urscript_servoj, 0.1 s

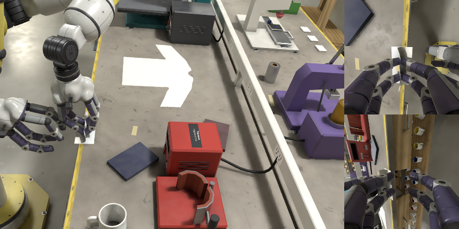R joints 87 16 -102 141 -156 85 94, 493 103 882, 64 49 -59, -47 -36 -81, 46, tips 30 -36 234, 29 35 235, -29 35 235, -29 -35 234. L joints 122 33 -116 124 -80 75 -57, 553 203 911, 14 10 -99, -77 -61 -17, 0, tips 28 6 234, 29 -12 236, -29 -10 235, -29 9 234. Torso joints 554. Camera 1296 -501 1842, -35 68 -64, 83 54 12
servoj([1.5209, 0.2858, -1.7875, 2.4592, -2.7290, 1.4795, 1.6339]) # right
rq_move(197) # right
set_thumb([0.030, -0.036, 0.234]) # right
set_index([0.029, 0.035, 0.235]) # right
set_middle([-0.029, 0.035, 0.235]) # right
set_ring([-0.029, -0.035, 0.234]) # right
servoj([2.1332, 0.5700, -2.0309, 2.1634, -1.3953, 1.3030, -0.9987]) # left
rq_move(255) # left
set_thumb([0.028, 0.006, 0.234]) # left
set_index([0.029, -0.012, 0.236]) # left
set_middle([-0.029, -0.010, 0.235]) # left
set_ring([-0.029, 0.009, 0.234]) # left
set_torso([0.554])

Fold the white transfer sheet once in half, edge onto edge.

set_index([0.029, 0.036, 0.235]) # right
set_middle([-0.029, 0.036, 0.235]) # right
set_ring([-0.029, -0.036, 0.235]) # right
servoj([2.1284, 0.5711, -2.0301, 2.1686, -1.4028, 1.2987, -1.0130]) # left
set_thumb([0.029, -0.018, 0.222]) # left
set_index([0.029, 0.026, 0.215]) # left
set_middle([-0.029, 0.027, 0.214]) # left
set_ring([-0.029, -0.025, 0.216]) # left
